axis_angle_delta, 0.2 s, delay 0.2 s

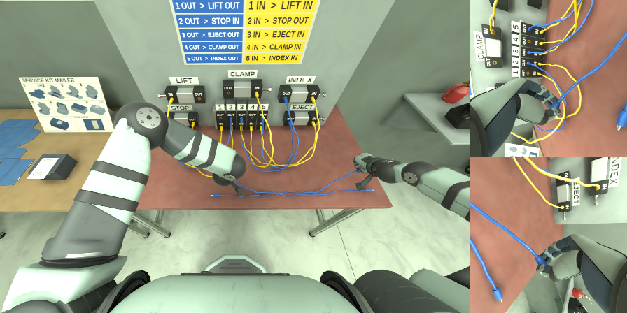R 493 -523 946, 8 -49 -87, 98 20 -2, 8, tips 12 28 104, 20 49 105, 6 48 106, -8 35 47. L 488 73 945, 12 46 -88, -96 28 1, 8, tips 13 -28 104, 21 -48 106, 5 -48 105, -8 -37 47. Base. Head 0 54. Camera 127 -4 1546, 58 0 -81, 0 -100 0

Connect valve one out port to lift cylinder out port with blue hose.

right position: -1.0 9.5 2.9; rotation: -0.01 0.03 1.00 10.4; gripper: 0.0; thumb: 0.2 2.2 -0.9; index: -0.2 -1.0 -0.4; middle: -0.2 -1.2 -0.6; ring: 0.0 0.0 0.0
left position: -0.8 0.8 2.9; rotation: 0.20 -0.02 -0.98 8.2; gripper: 0.0; thumb: 0.2 -1.5 -0.5; index: -0.2 0.8 -0.3; middle: 0.0 0.7 -0.3; ring: 0.0 0.0 0.0
base: 0.0 0.0 0.0
